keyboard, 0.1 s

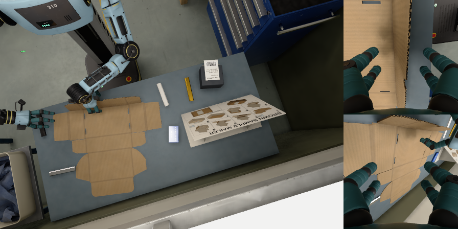R -605 963 94, 70 71 -1, 69 -68 26, 76, tips 18 -46 131, 19 46 131, -19 46 131, -19 -46 131. L -408 1046 195, -3 100 0, -12 0 99, 72, tips 19 44 131, 19 -44 131, -19 -45 131, -19 44 131. Base. Camera 1110, 0 99 13, 100 0 0

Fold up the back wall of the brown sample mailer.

R> a3 w1 l1 x1 L> a2 r1 x1
